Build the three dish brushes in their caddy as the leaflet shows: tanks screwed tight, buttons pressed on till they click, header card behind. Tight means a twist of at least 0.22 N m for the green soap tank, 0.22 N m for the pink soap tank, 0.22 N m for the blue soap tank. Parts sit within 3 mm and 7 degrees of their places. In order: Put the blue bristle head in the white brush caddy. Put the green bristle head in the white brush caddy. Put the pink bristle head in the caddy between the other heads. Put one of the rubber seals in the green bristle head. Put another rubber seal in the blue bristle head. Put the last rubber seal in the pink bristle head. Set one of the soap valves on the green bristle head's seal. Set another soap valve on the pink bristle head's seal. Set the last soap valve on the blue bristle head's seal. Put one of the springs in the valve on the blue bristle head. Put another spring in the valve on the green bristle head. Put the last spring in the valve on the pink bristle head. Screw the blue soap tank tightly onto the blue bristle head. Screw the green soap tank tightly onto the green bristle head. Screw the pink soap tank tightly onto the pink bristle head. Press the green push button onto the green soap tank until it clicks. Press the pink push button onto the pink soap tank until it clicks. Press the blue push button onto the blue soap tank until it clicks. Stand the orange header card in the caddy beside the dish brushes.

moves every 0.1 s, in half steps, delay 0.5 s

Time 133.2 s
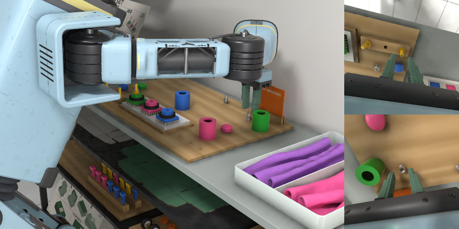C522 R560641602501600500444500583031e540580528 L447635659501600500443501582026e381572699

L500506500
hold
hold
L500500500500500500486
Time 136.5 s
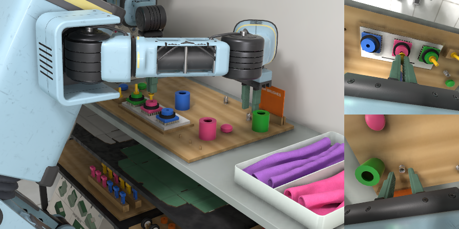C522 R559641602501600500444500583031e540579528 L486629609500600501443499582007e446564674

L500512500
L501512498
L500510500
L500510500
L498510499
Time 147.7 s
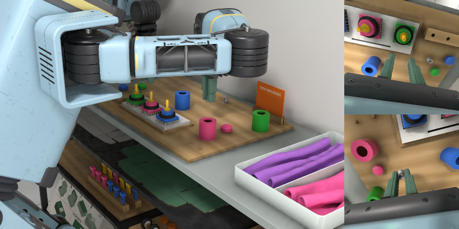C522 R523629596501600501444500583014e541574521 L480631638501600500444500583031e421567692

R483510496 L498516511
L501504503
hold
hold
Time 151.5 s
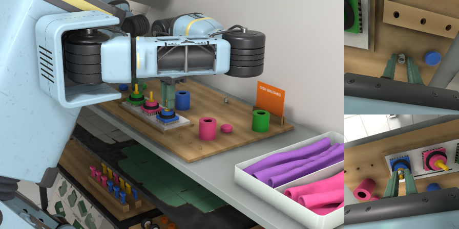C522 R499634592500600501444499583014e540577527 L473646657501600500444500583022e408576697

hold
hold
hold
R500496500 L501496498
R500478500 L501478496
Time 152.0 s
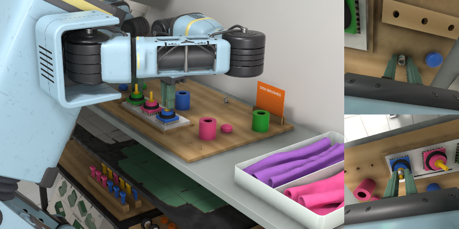C522 R499634592500600501444499583014e540577527 L473647657501600500444500583022e408576697

R505462506 L501456488
R530462528 L502442462
R554470552 L505434436e534464489
R567488565 L507438420e549462482
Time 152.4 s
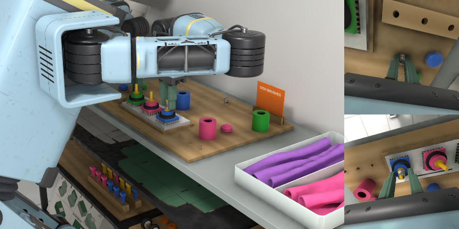C522 R499634592500600501444499583028e540577527 L473647657501600500444500583014e408576697

R571502570 L507444412e560460473
R571512570 L506452414e558466472
R571518570 L505462419
R571522570 L504486442
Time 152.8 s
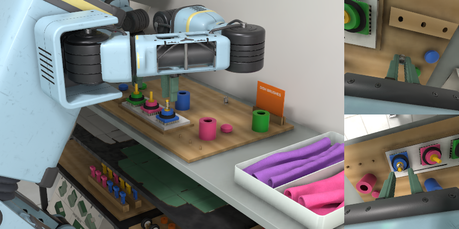C522 R503627596500600501444499583028e540573529 L473637651501600500444500583014e412570696

R572526569499500497500 L501506467
R572528569 L499508487
R568530566 L499504497
R563532563
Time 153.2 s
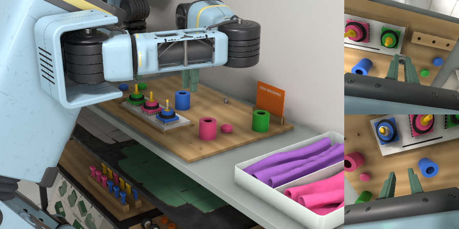C522 R519627611500600501444499583028e538574538 L474625633501600501444500583014e424563689

R558532557
R540530540
R523526523
R510516510
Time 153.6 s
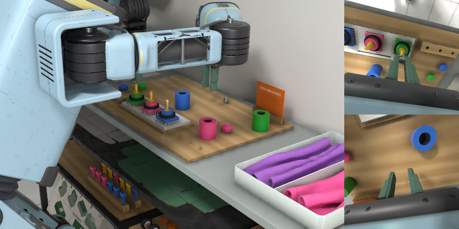C522 R534633626500600500444500583028e532577551 L474626626501600501444500583014e428564688

hold
hold
hold
L499502502
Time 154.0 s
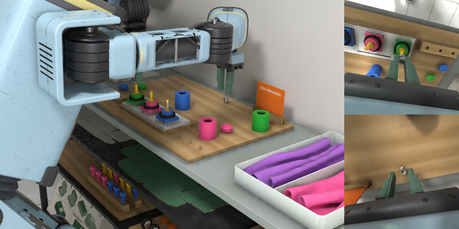C522 R545639636500600500444500583028e525581563 L474626626501600501444500583014e428564688

L499506502
L499510502
L500512500
L500512500
L500510500
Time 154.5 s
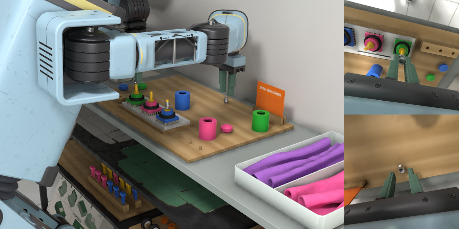C522 R546640637501600500444500583028e524581563 L474626626501600501444500583014e428564688

L500510500
L500510500
L500510500
L500510500
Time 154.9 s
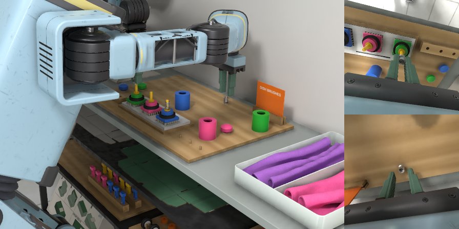C522 R546640637501600501444500583028e524581563 L474628627501600501444500583014e428565688

L500510500
L500510500
L500510500
L500510500
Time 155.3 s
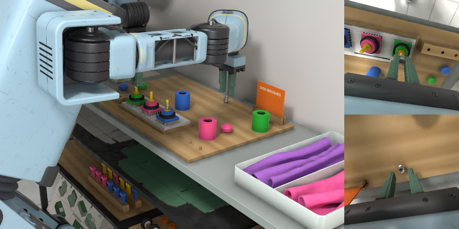C522 R546640637501600501444500583028e524581563 L474630627501600501444500583014e428566688

L500510500
L500508500
hold
L500500500
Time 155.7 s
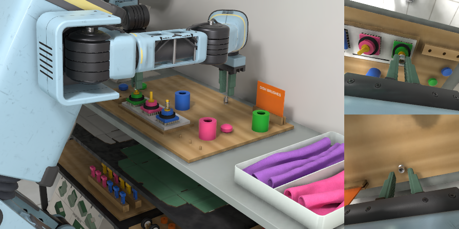C522 R546640637501600501444500583028e524581563 L474632627501600501444500583014e428568688

hold
hold
hold
hold
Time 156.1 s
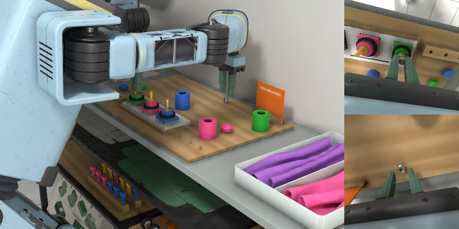C522 R546640637501600501444500583028e524581563 L474634627501600501444500583014e428569688

hold
R500512500
R500522500
R500528500
R502526501500500500493
R500522500
R500514500
R500506500
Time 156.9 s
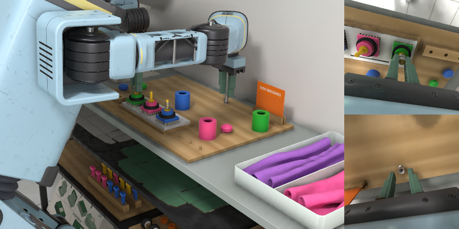C522 R545643637501600500444500583028e524582563 L474634627501600501444500583014e428569688

hold
R500500500502500501488 L500500500500500500515
hold
R500500500500500500500
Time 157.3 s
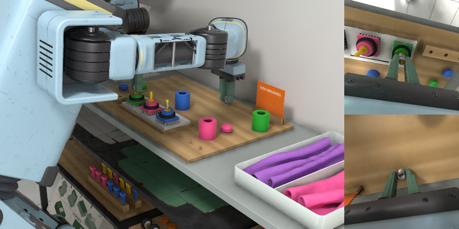C522 R546647637500600500444500583021e523585563 L474634627501600501444500583014e428569688

hold
R500496500 L500498500
R497480498 L500480500
R487462494 L499462504500496500534
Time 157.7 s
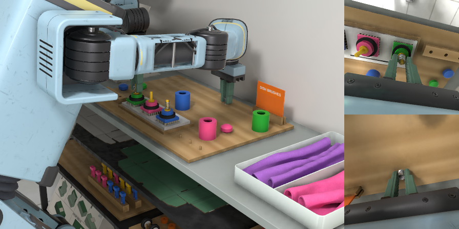C522 R546647637500600501444499583014e524585563 L474634627501600501444500583029e428569688

R459452482 L489450526500486500500
R432454468 L476450549500474500500
R420458462 L467468569500468500500
R415464461 L462492580500466500500
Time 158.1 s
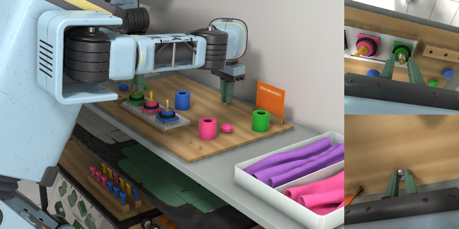C522 R545646637500600501444499583014e524584563 L474632627501600501444500583029e428568688

R413468460 L461510578499466502500e415506529
R412472459 L467518569499468502500
R413474457 L476520549500476500500
R413474457 L485520529500482500500
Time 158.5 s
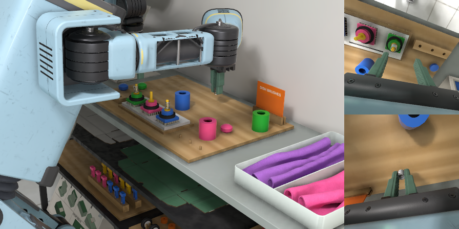C522 R533636631501600501444500583014e531579553 L470623636501600501431500572063e417564693

R410476458 L494512513502490501500
R412478459 L499506504
R413482460
R425488465 L500500500
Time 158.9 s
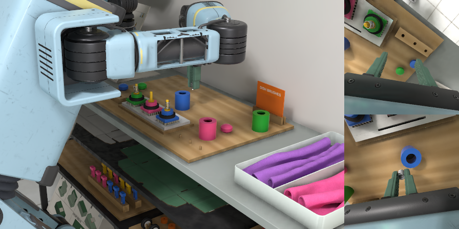C522 R514630622501600501444499583014e534576547 L463626651501600500416501555063e401566698

R447500475
R470510487
R487512494
hold
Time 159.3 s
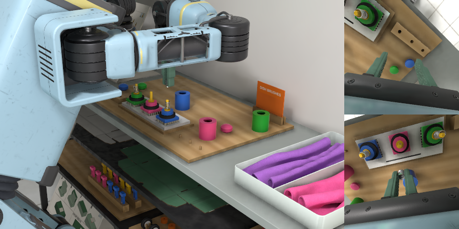C522 R495625613501600501444499583014e534573547 L462628653500600500414500551063e399567698

hold
hold
R500502500
R500506500e500494500
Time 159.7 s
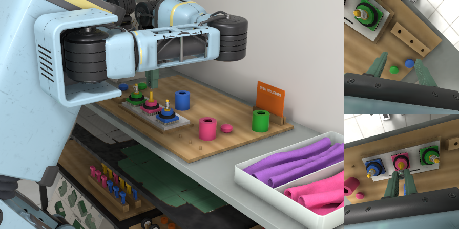C522 R487626610500600501444499583014e534574548 L462628653500600500414500551063e399567698

R500510500
R500510500
R500510500
R500510500
R500510500
R498510499
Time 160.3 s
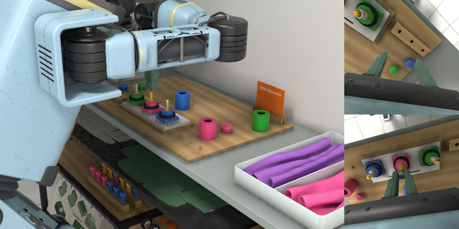C522 R487627610500600501444500583014e534574548 L462628653500600500414500551063e400567698

R498510499
R500510500
R500510500
R500510500
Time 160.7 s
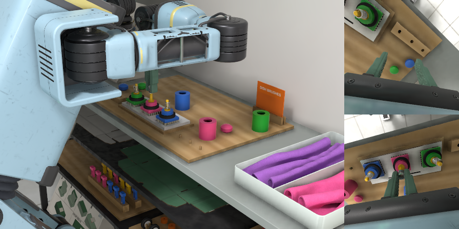C522 R487629610500600501444499583014e534575548 L462628653500600500414500551063e400567698

R500510500
R500510500
R500508500
R500506500
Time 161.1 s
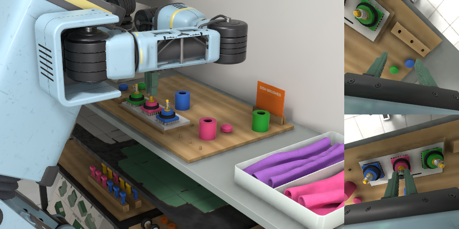C522 R487631609500600501444500583014e534576548 L462628653500600500414500551063e400567698

R500504500
hold
hold
hold
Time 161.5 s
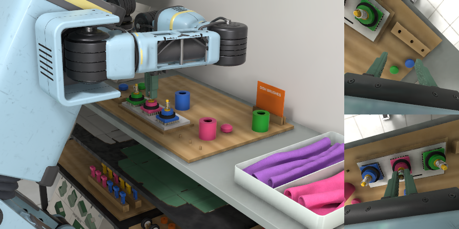C522 R487634609500600501444499583014e534578548 L462628653500600500414500551063e400567698

R500500500500500500515
hold
hold
hold
R502488501 L505498496
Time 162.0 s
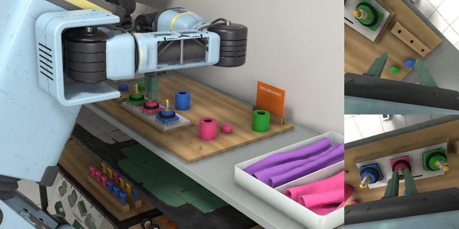C522 R487634609500600501444499583014e534578548 L462628653500600500414500551063e400567698

R502464501 L515496493
R521450495500496500534 L522494489
R556446483500494500500 L523494487
R583458475500492500500 L529496483
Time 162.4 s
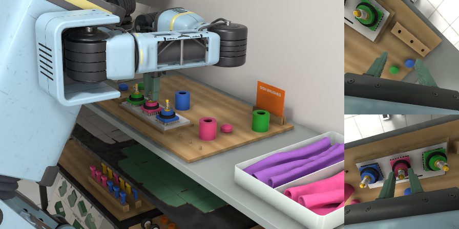C522 R487634609500600501444499583029e534578548 L462628653500600500414500551063e400567698

R597478472500490500500 L539498478
R603492471500490500500 L546500476e548490487
R602500468500492500500 L547500474
R601506470499492497500 L558502469
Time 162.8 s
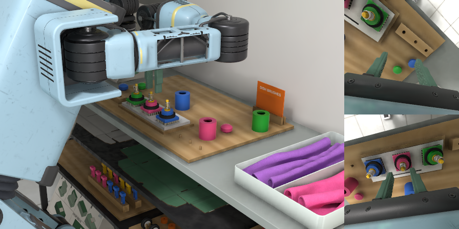C522 R492625608500600501442499581051e535573544 L466627651500600500414500551063e404567697

R600510472499490497500 L576506460
R602514471500490500500e506502453 L591508453
R602516468500492500500 L596510449
R601518470501492498500 L592512451499500497500
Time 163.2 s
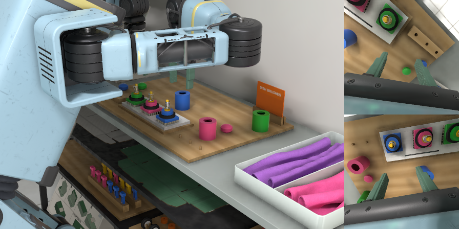C522 R514622601500600501436499577063e540573528 L475626645500600500414500551063e415565694

R600520472501492498500 L585516454e574510442
R596522474498492499500 L569520463e556508451
R591526473498490499500 L546522476
R574526478501492498500 L524518490
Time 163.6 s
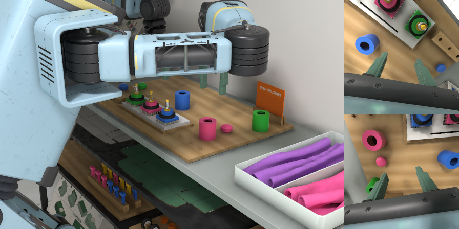C522 R537624595500600501431499572063e541574517 L494628635500600500414500551063e434567684

R546526486501494498500
R523518494
R508510498
L500500500
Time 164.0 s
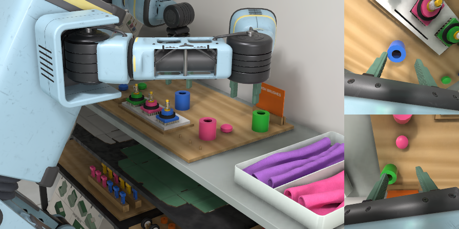C522 R558629588500600501426500567063e542576513 L509632627501600500414500551063e447569674

hold
hold
L500516500
L498532499502500501500
